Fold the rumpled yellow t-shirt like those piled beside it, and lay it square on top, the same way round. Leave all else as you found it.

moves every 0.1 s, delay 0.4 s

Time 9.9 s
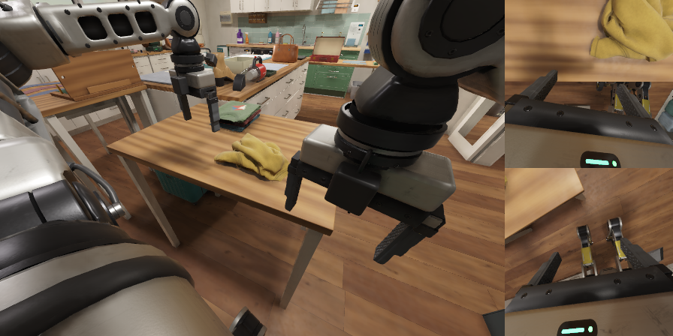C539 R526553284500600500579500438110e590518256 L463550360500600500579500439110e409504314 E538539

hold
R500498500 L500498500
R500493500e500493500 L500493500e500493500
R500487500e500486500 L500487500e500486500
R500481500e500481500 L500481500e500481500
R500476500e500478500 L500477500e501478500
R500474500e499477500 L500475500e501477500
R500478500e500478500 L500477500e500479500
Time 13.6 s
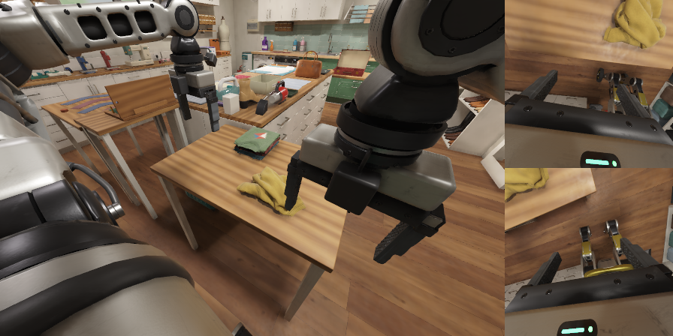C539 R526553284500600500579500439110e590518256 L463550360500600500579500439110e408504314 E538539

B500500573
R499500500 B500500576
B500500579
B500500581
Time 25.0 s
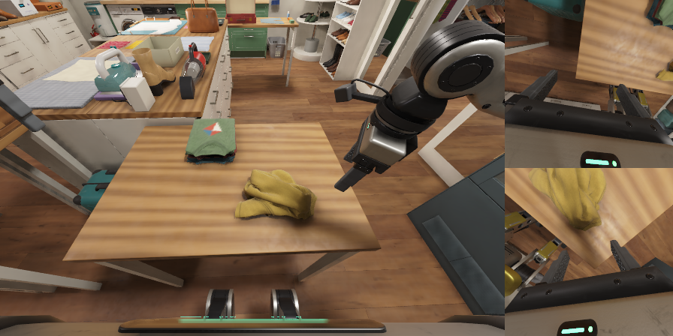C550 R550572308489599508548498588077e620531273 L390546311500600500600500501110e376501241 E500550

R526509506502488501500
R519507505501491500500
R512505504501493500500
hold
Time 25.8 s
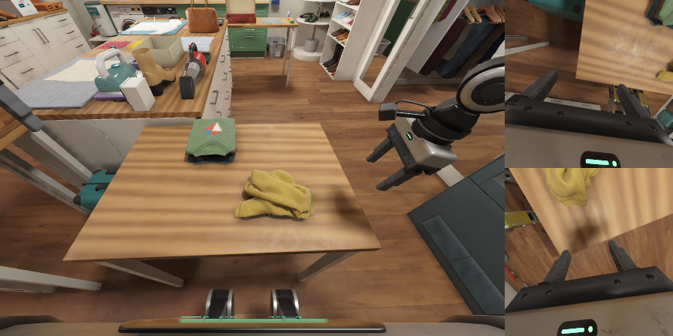C550 R573580314485599508511494599071e627532254 L390546311500600500600500501110e376501241 E500550

R500500500
hold
hold
hold
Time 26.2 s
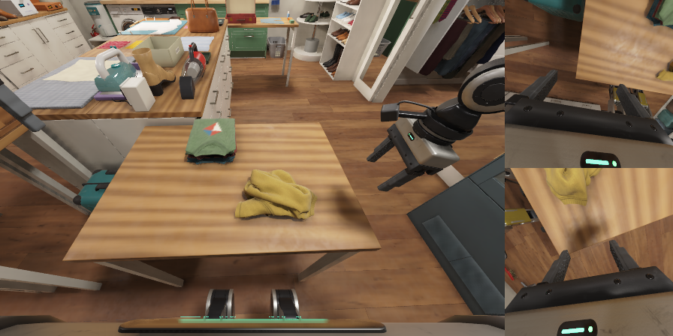C550 R574580314484598508510494599070e628532254 L390546311500600500600500501110e376501241 E500550

L499502499
L497506498500499498500
L495510497500498497500
L494513496500498496500e495513494
L495518495500498495500e494517493
L496523495500498493500e493522495
L499528495499498492500
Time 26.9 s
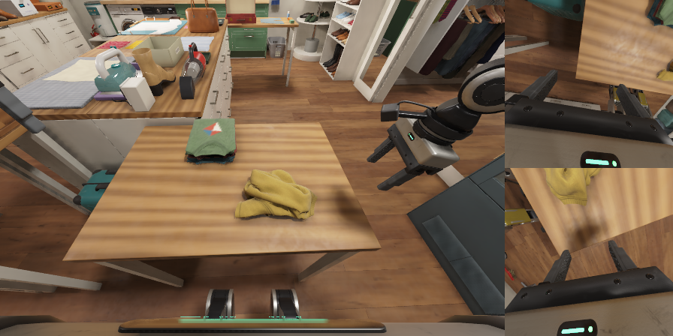C550 R574580314484598508510494599070e627532254 L390547311501600500600499502110e375502241 E500550

L503532496499499491500
L509535498499500490500e494538498
L515538500499502489500e496536502
Re500498499 L524540503499504489500e499540507
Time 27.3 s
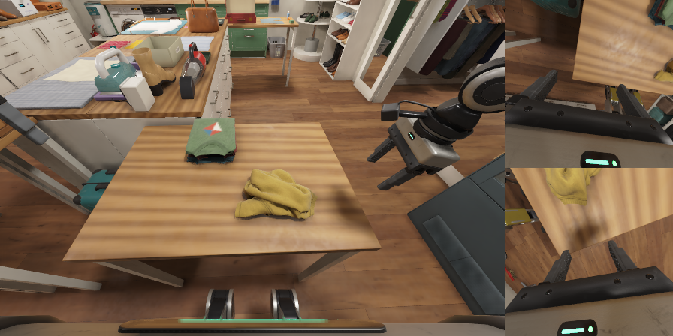C550 R574580314484598508510494599070e627532254 L387555309509600500599491505110e372510238 E500550

L534540506499507489500e502545512
L543539509499509488500e507546520
L553535513499512489500e511544526
L561531514500514490500e515539531
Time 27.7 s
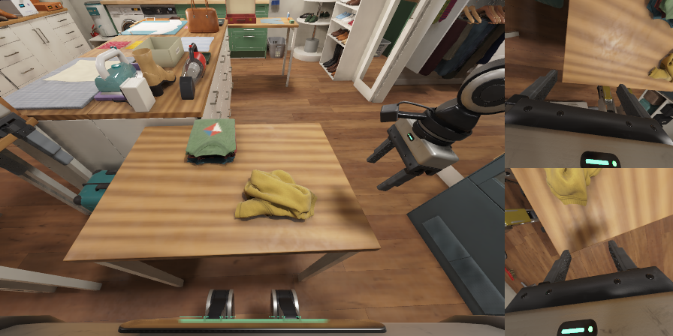C550 R574580314484598508510494599070e628532254 L391570308524597499597476505110e370526237 E500550

L569524514502517491500e520536536
L575518512503519492500e524531539
L578512510504521494500e529524544
L579506506505523496500e533518546
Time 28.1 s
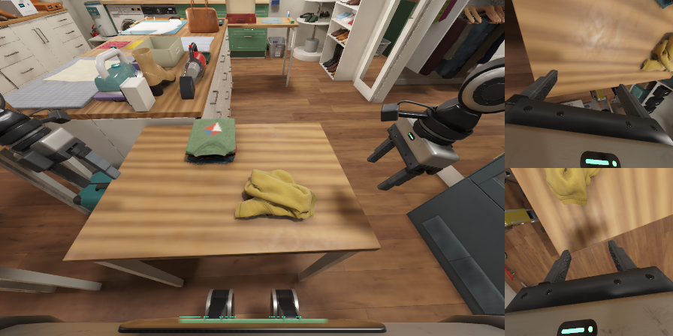C550 R574580314485598508510494599070e628531254 L410587312540591493591459493110e373546246 E500550

L578500502506524498500e536510547
L575497498507525500500e538503546
L570495494509525501500e540497544
L564494490510524503500e540491540
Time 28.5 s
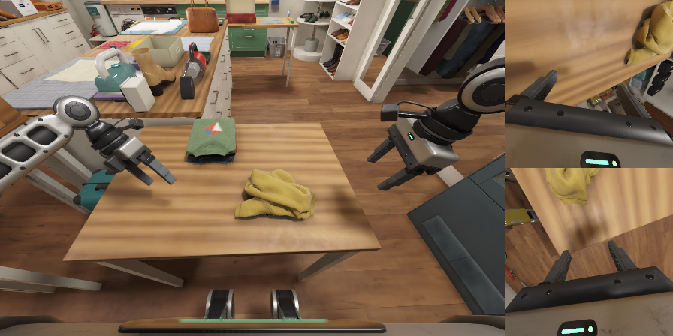C550 R574580314485599508510494599070e628531254 L442596317547587483580450466110e383559264 E500550

L557494487511523505500e541486537
L549495485511523506500e540482532
L541496485511522507500e539480527
L534497486511520507500e535479522
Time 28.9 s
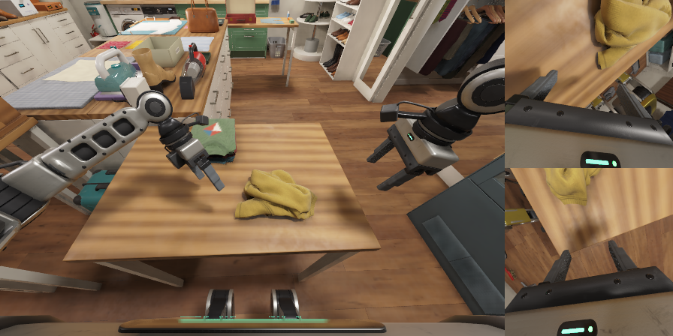C550 R574580314485599507510494599070e628531254 L474595317539589476560455434110e400561284 E500550

L528499487511517507500e533479518
L522500489510515507500e530479514
L517501491509514507500e527480511
L513501493508512506500e523483508
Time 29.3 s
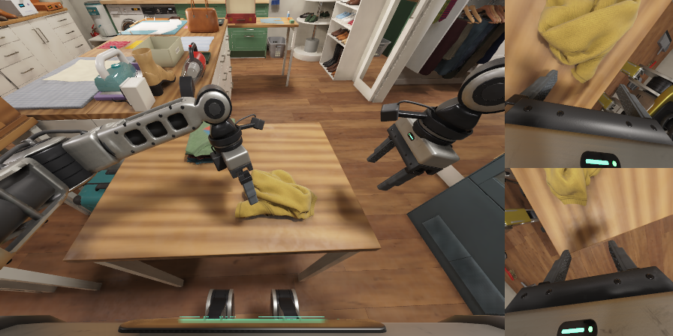C550 R574580314485599508510494599070e628531254 L496593311522596480536473411110e418554299 E500550

L509501495507509505500e518488505
L506500496505506504500e513490503
L504501497503504502500e508492502
L502501499502502501500e503496501
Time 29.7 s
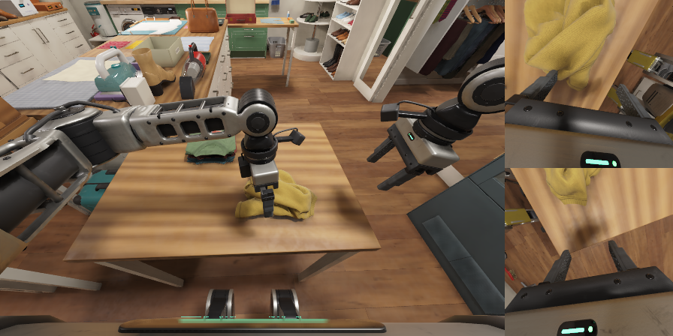C550 R574580314485599508510494599070e628531254 L507593306507599492515491402110e431545306 E500550

Le501501500
hold
hold
L500502500500500500494
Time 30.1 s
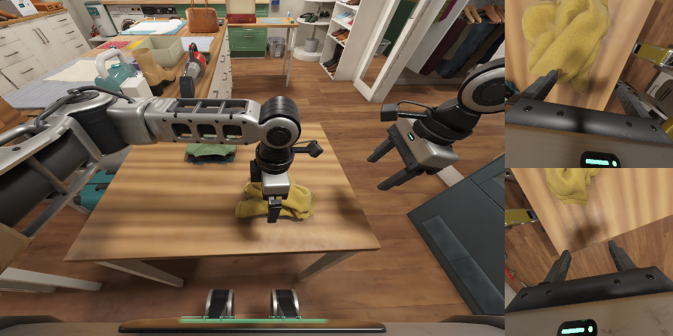C550 R574580314484598508510494599070e628531254 L510593305500600499505499400110e438540307 E500550

L499506499500500500480
L497511498
L497515497500500500482
L497519497
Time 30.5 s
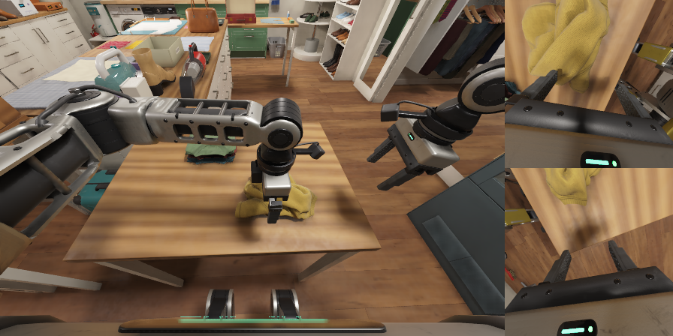C550 R574580314484598508510494599070e628531254 L510593304500600500504500400110e438540307 E500550

L497521498500500500482
L498521499
L499521498
L500521499
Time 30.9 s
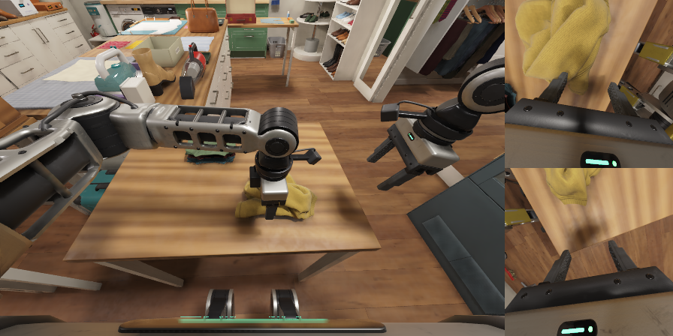C550 R574580314484598508510494599070e628531254 L509598304500600500504500400072e437542307 E500550

L500521499
L500519500
L500517500500500500503
L500513500500500500503
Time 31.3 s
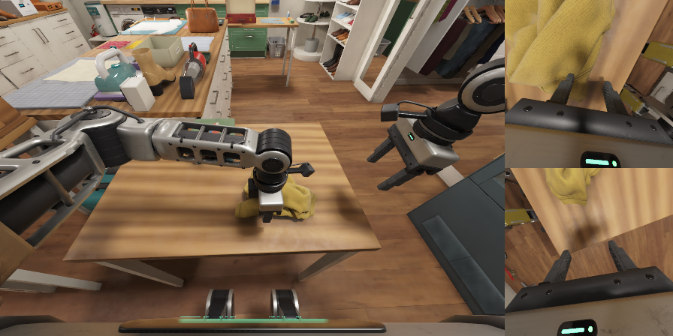C550 R574580314484598508510494599070e628531254 L508607303500600500504500400054e436547306 E500550

L499510500500500500503
L498509500499500500495
hold
hold
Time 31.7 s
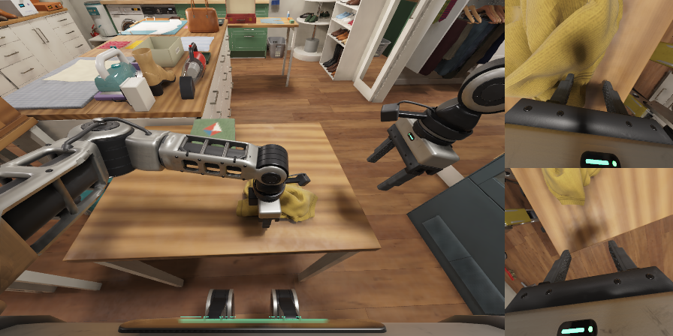C550 R574580314484598508510494599070e628531254 L508615303500600500504500400054e437552304 E500550

hold
hold
L498507498497500501497
L498506498497500501493
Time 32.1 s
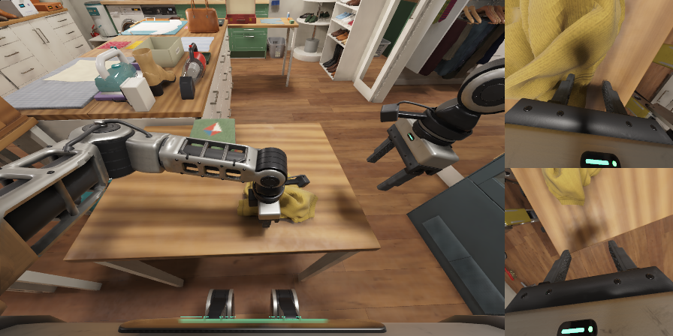C550 R574580314484598508510494599070e628531255 L509616303501600502504502400052e436552304 E500550

hold
L499505497497500501495
L499504497
L499504497497501501493
hold
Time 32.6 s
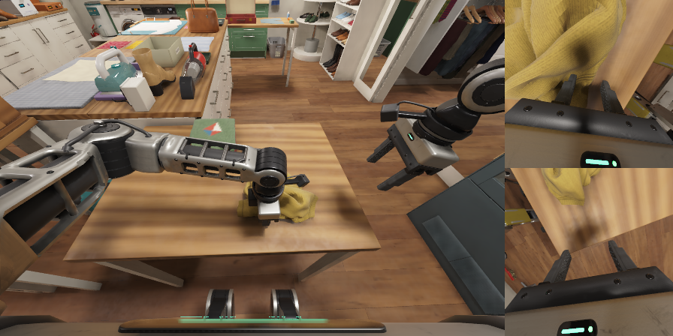C550 R574580314484598508510494599070e628531254 L508616304501600502504502400045e436552304 E500550

L499505497498500501493
hold
L499505497498500501490
hold
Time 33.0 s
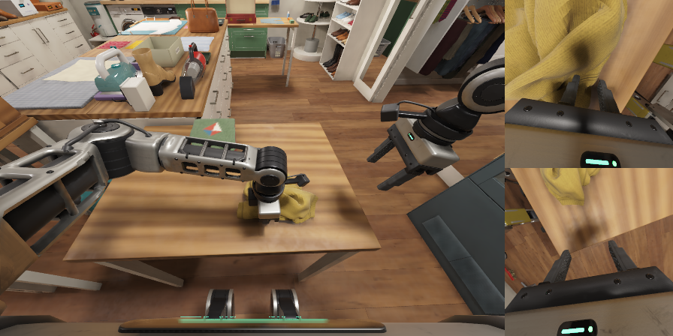C550 R574580314484598508510494599070e628531254 L508616304501600502504502400034e436552304 E500550

L499505497498500501491
hold
L499505497498501501495
hold
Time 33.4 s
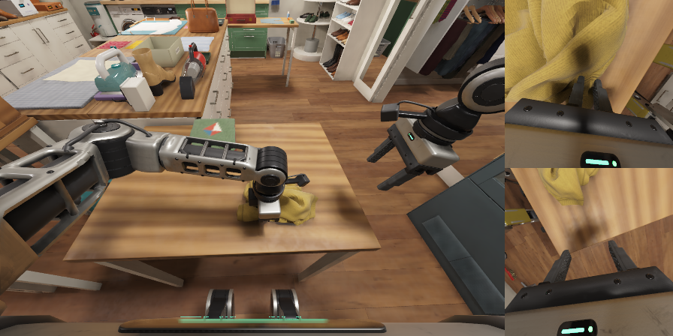C550 R574580314484598508510494599070e628531254 L509616304501600502505502400018e437552304 E500550

hold
hold
L498501497
L498497497
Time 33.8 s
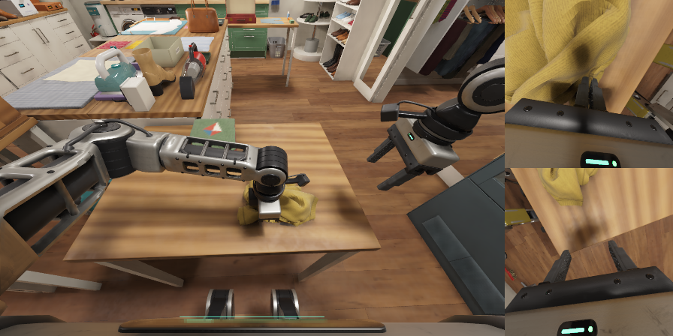C550 R574580314484598508510494599070e628531254 L509616304501600501504501400004e437552304 E500550

L498490498
L497483500
L496477501e496484504
L496475500
L497475500
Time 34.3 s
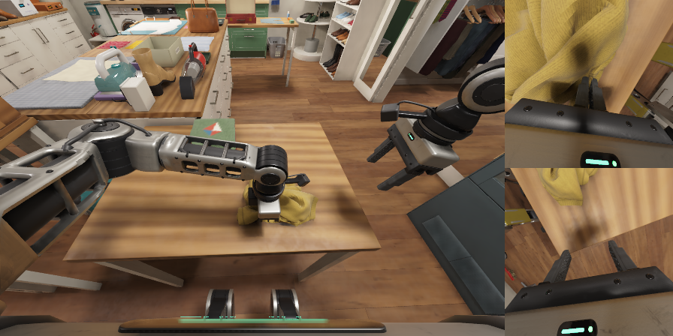C550 R574580314484598507510494599070e628531254 L508615303500600500504500400004e436551304 E500550

L498475500
L498477499
L497481499
L497486500
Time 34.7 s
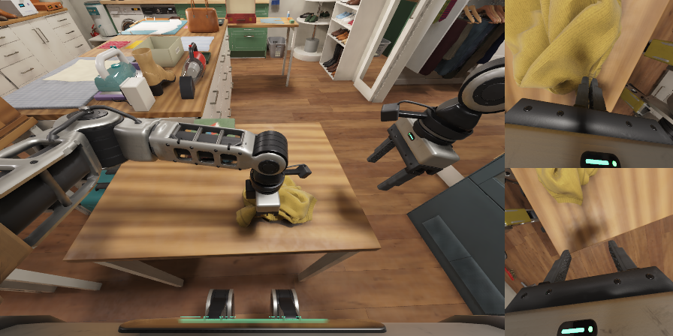C550 R574580314484598507510494599070e628531254 L507606303500600500504500400004e435546306 E500550

L498490501
L499495500
hold
hold
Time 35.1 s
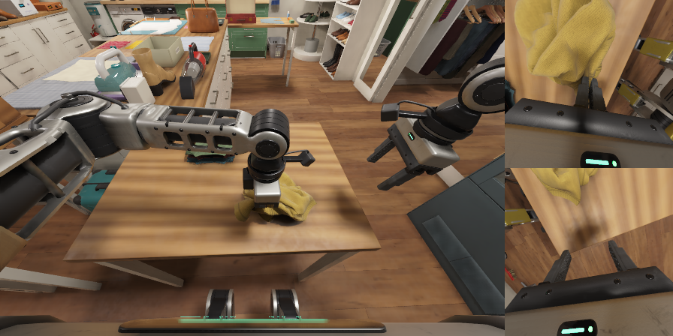C550 R574580314484598508510494599070e628531254 L506596303500600500504500400004e434541307 E500550

hold
hold
hold
L499496500500500499500
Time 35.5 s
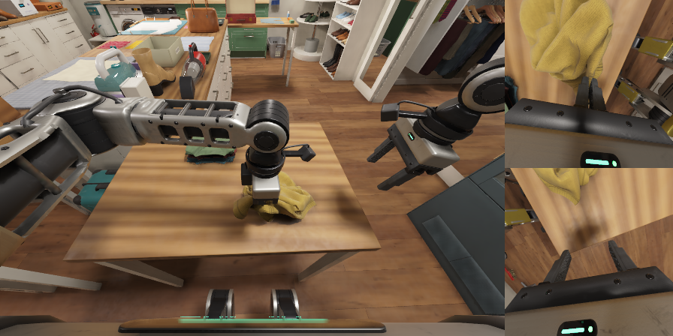C550 R574580314484598508510494599070e628531254 L505593303500600500504500400004e433540307 E500550

L499490501500500497500
L498483502500500496500
L498478502500500495500
L497473503500500494500
L497469504500500493500
L497468505500500492500
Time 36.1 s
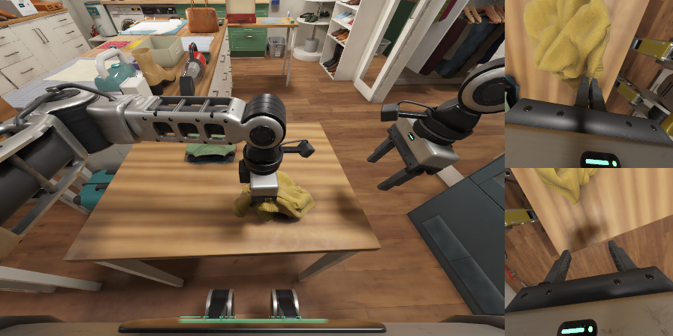C550 R574580314484598507510494599070e628531254 L505590303503600500504500400004e432539306 E500550

L496467504501500492500
L496467503500500493500
L497468504500500493500
L496468505500500492500
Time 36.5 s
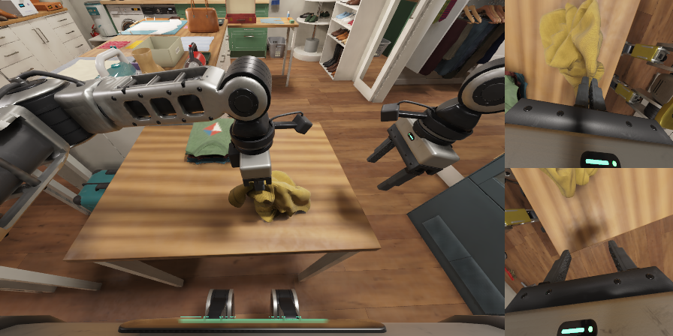C550 R574580314484598507510494599070e628531254 L503578305512599500504500400004e426535306 E500550

L495467504500500492500
L496468504500500493500e489488496
Re500500500 L497469504501500493500
L497469504501500492500
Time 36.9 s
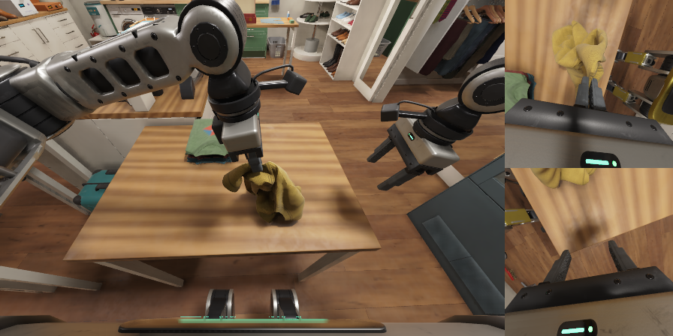C550 R574580314484598507510494599070e628531254 L502564306524597501504500400004e420531304 E500550

L496468504500500491500
L495467504500500490500
L495468504500500490500
L495468504500500491500e488493494
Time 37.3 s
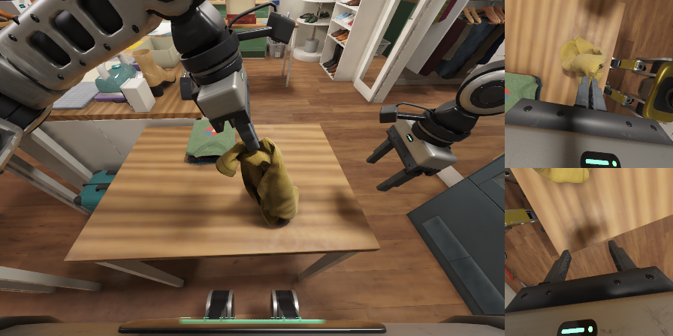C550 R574581314484598508510494599070e628531254 L500550308535594502504500400004e415527302 E500550

L495467504500500491500
L494467504501500491500
L494467504500500490500
L494467503500500490500
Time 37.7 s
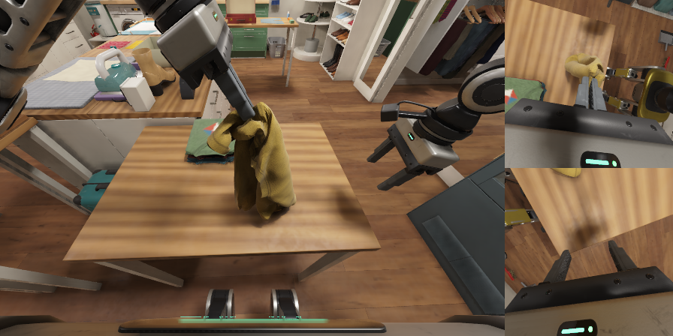C550 R574580314484598508510494599070e628531254 L498535310548588502504500400004e411525300 E500550

L494468503500500491500
L494471503500500492500
L495475503500500493500
L496481502501500494500
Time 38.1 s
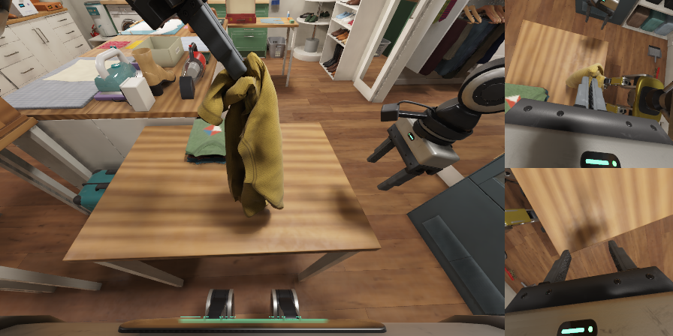C550 R574580314484598507510494599070e628531254 L495521311560580502504500400004e407522298 E500550

L497486501501500496500
L499493500500500498500
L500498500
hold
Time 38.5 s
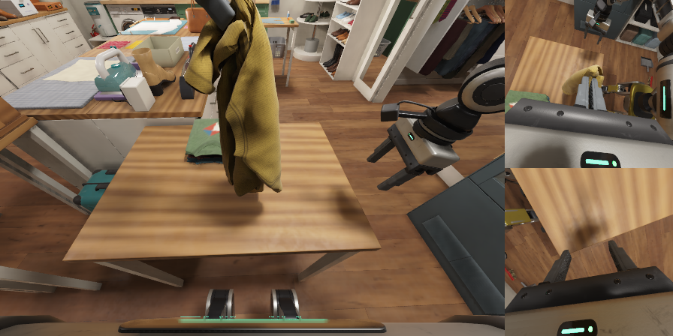C550 R574580314484598508510494599070e628531254 L493509312569573503504500400004e406520297 E500550

hold
hold
hold
hold
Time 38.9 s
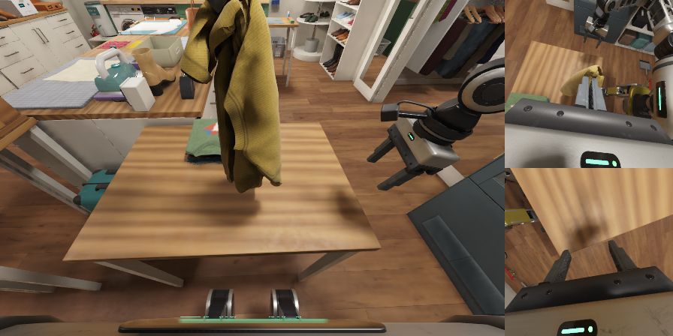C550 R574580314484598507510494599070e628531254 L492506313571571503504500400004e406519297 E500550

hold
hold
hold
hold
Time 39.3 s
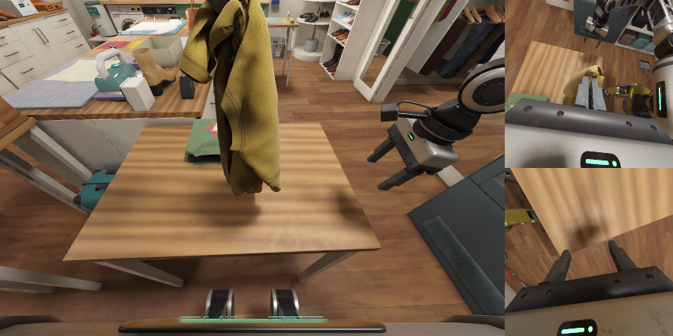C550 R574580314484598507510494599070e628531254 L492506313571571503504500400004e406519297 E500550

hold
E500498
E503482
E506455
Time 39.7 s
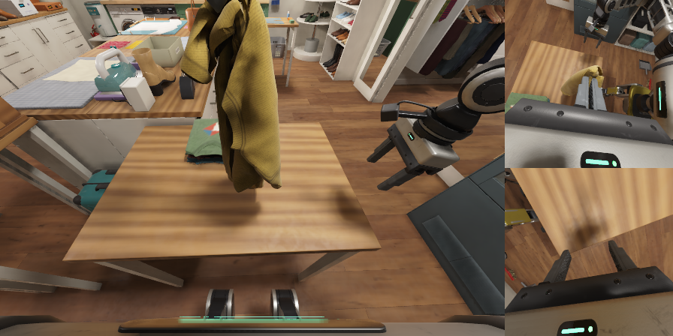C550 R574580314484598508510494599070e628531254 L492506313571571503504500400004e406519297 E500550

E510429
E511420
E509433
hold
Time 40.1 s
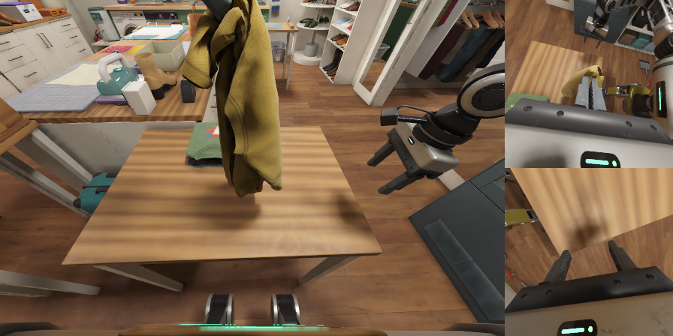C548 R574581313484598508511494599070e628532253 L493507312571571502503500400004e406520297 E500548

hold
hold
hold
hold
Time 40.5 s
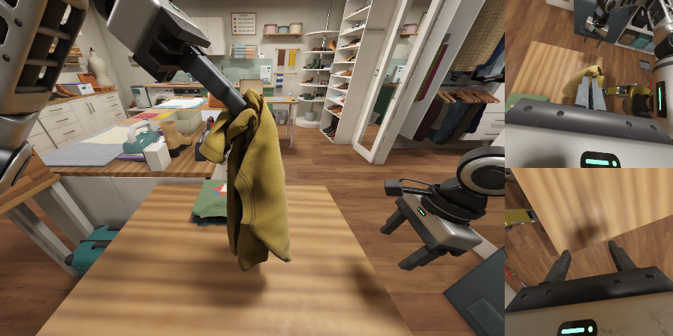C530 R577587307485598508515494599070e629538245 L496513309571571499499500400004e409526298 E503530

hold
hold
hold
hold
